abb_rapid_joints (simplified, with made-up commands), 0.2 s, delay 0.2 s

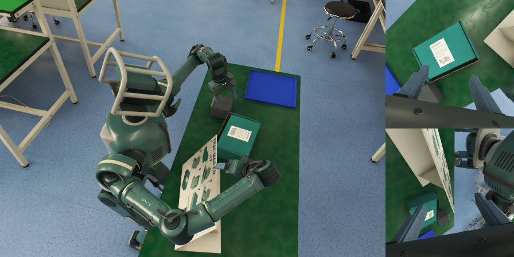R joints 108 30 -83 72 -36 110 -35, 423 -103 363, -52 40 -76, -86 -18 48, 85. L joints 119 70 -74 127 107 -107 9, 346 280 341, 34 0 -94, -72 -64 -26, 70. Torso joints 335. Base. Camera 416 -666 1215, -15 64 -76, 96 26 3
T_ROB_R: MoveAbsJ [107.9,30.3,-83.4,71.6,-36.2,109.8,-34.9], v10, fine, tool0;
T_ROB_R: g_MoveTo 84.5;
T_ROB_L: MoveAbsJ [118.6,70.4,-74.4,126.7,107.0,-107.1,9.1], v10, fine, tool0;
T_ROB_L: g_MoveTo 70.5;
Set_torso [334.9];
Set_base [0.0,0.0,0.0];

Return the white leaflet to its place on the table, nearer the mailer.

T_ROB_R: MoveAbsJ [108.1,30.0,-83.3,70.9,-36.1,110.4,-34.9], v20, fine, tool0;
Set_base [-0.1,0.1,0.0];
